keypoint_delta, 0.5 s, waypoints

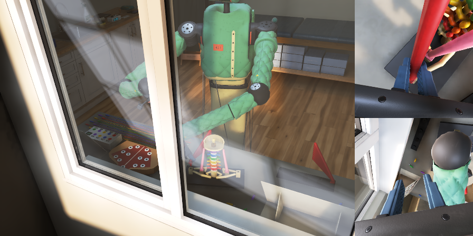R -122 902 1400, 39 85 -35, -2 38 92, 34. L 1 1206 1485, 48 86 17, 33 0 -94, 14. Base. Camera 2097, -4 53 85, 100 7 0

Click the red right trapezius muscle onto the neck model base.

R500500500 L499503493496501513505500488 B500500500
